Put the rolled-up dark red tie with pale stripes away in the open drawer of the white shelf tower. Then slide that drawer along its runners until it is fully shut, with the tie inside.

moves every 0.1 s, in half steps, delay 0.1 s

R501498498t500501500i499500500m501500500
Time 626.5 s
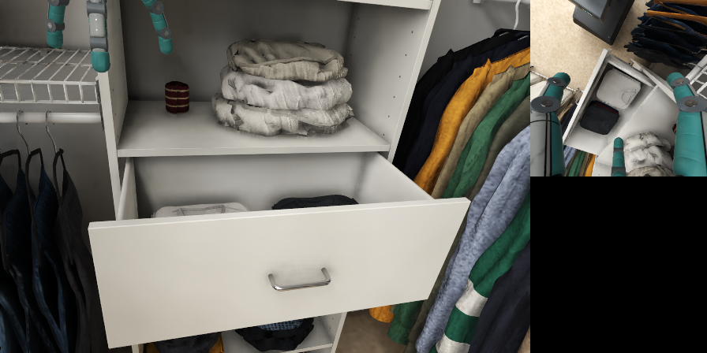C528 R453520366500600500475500597142t500418647i571541647m429541647e427478295

R503504503504500501500t500512500i490494500m510494500
R508512512511500504500
R514526525521502506500t500510499i491495499m509495499
R520540537531502509500t500507499i491495499m509495499
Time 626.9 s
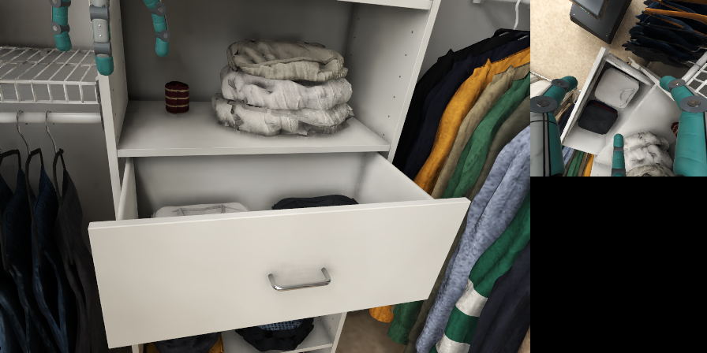C528 R454521368499600503474497597125t500429647i561535647m439535647e427478295

R524550549539502510500t500506500i490495500m510495500
R529556555545502512500t500505500i490494500m510494500
R530558558546504513500t500506500i495497500m505497500
R529560560548504514500t500507500i496497500m504497500
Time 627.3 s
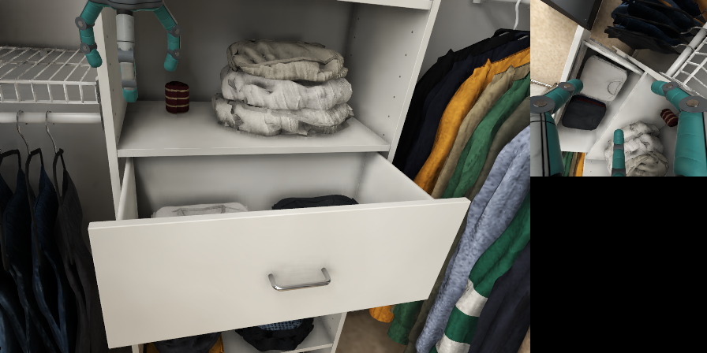C528 R457530377493597524476475594103t500437647i550529647m450529647e428477291

R529560560548504514500t500508500
R529560560548502514500i486492499m514492499
R529560560548502514500t500502500i499499500m501499500
R528562562548504514500t500502500i496498500m504498500
